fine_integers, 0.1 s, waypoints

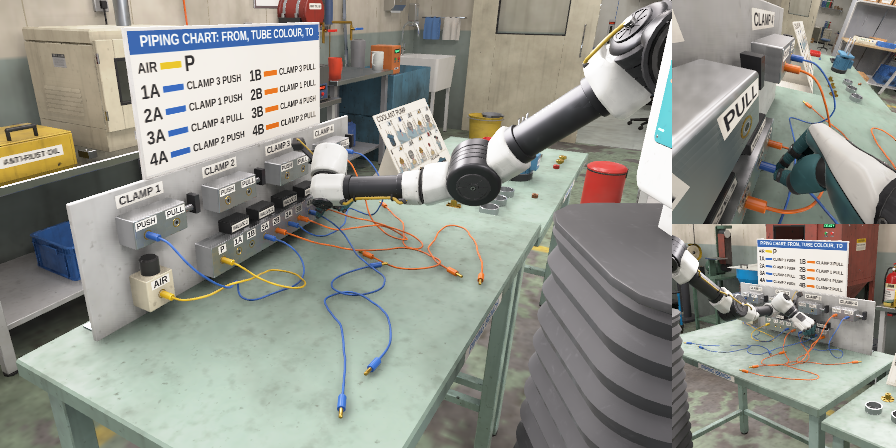R 502 -616 61, 37 -26 -89, -58 -81 -1, 0, tips 14 39 125, 17 50 125, 6 45 63, -10 43 56, -22 42 51. Base. Camera 454 589 528, 1 -92 -38, -100 -1 1
50225,-61614,6150,27836,-8979,6774,0,1429,3859,12518,1677,5017,12526,629,4471,6274,-991,4265,5601,-2174,4169,5108,0,0,0

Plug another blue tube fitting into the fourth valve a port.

50508,-61645,6090,27860,-8788,6973,0,1876,7086,11011,2266,2151,10994,630,4448,6332,-1001,4287,5576,-2130,4153,5133,10,4,2
